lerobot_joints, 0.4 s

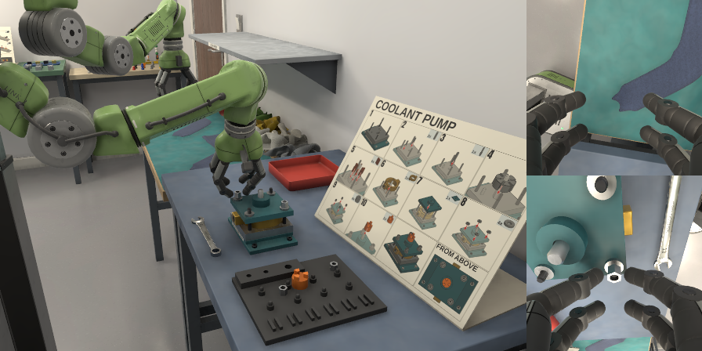R joints -14 -15 45 76 156 128 -33, 433 -11 97, -5 37 -93, -99 -13 0, 19, tips 19 -17 146, 18 18 147, -18 18 146, -18 -17 146. L joints 59 -11 66 58 120 148 -97, 296 560 170, 0 0 -100, 92 39 0, 55, tips 19 35 146, 18 -36 146, -18 -35 147, -18 35 146. Torso joints 844. Base. Camera 369 -899 481, 13 92 -38, 99 -14 -1
{"right_j1.pos": -14.4, "right_j2.pos": -15.1, "right_j3.pos": 45.3, "right_j4.pos": 75.9, "right_j5.pos": 156.4, "right_j6.pos": 128.0, "right_j7.pos": -33.4, "right_grip.pos": 15, "right_thumb_x.pos": 18.8, "right_thumb_y.pos": -17.4, "right_thumb_z.pos": 146.3, "right_index_x.pos": 18.4, "right_index_y.pos": 17.7, "right_index_z.pos": 146.6, "right_middle_x.pos": -18.4, "right_middle_y.pos": 17.7, "right_middle_z.pos": 146.3, "right_ring_x.pos": -18.4, "right_ring_y.pos": -17.4, "right_ring_z.pos": 146.2, "left_j1.pos": 59.3, "left_j2.pos": -11.2, "left_j3.pos": 65.9, "left_j4.pos": 58.0, "left_j5.pos": 120.0, "left_j6.pos": 147.9, "left_j7.pos": -96.7, "left_grip.pos": 43, "left_thumb_x.pos": 18.7, "left_thumb_y.pos": 35.1, "left_thumb_z.pos": 146.2, "left_index_x.pos": 18.4, "left_index_y.pos": -35.6, "left_index_z.pos": 146.4, "left_middle_x.pos": -18.4, "left_middle_y.pos": -35.1, "left_middle_z.pos": 146.6, "left_ring_x.pos": -18.4, "left_ring_y.pos": 35.3, "left_ring_z.pos": 146.1, "t1.pos": 844.3, "forward.pos": 0.0, "left.pos": 0.0, "turn_left.pos": 0.0}

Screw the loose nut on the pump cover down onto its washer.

{"right_j1.pos": -17.5, "right_j2.pos": -6.1, "right_j3.pos": 57.1, "right_j4.pos": 46.8, "right_j5.pos": 137.5, "right_j6.pos": 147.0, "right_j7.pos": -98.5, "right_grip.pos": 15, "right_thumb_x.pos": 18.9, "right_thumb_y.pos": -17.4, "right_thumb_z.pos": 146.2, "right_index_x.pos": 18.4, "right_index_y.pos": 17.3, "right_index_z.pos": 146.6, "right_middle_x.pos": -18.4, "right_middle_y.pos": 17.0, "right_middle_z.pos": 146.3, "right_ring_x.pos": -18.4, "right_ring_y.pos": -17.0, "right_ring_z.pos": 146.2, "left_j1.pos": 59.4, "left_j2.pos": -11.4, "left_j3.pos": 66.0, "left_j4.pos": 58.1, "left_j5.pos": 119.9, "left_j6.pos": 147.9, "left_j7.pos": -96.8, "left_grip.pos": 43, "left_thumb_x.pos": 18.7, "left_thumb_y.pos": 34.9, "left_thumb_z.pos": 146.2, "left_index_x.pos": 18.4, "left_index_y.pos": -36.2, "left_index_z.pos": 146.3, "left_middle_x.pos": -18.4, "left_middle_y.pos": -34.9, "left_middle_z.pos": 146.6, "left_ring_x.pos": -18.4, "left_ring_y.pos": 35.4, "left_ring_z.pos": 146.2, "t1.pos": 844.3, "forward.pos": 0.1, "left.pos": -0.1, "turn_left.pos": 0.0}
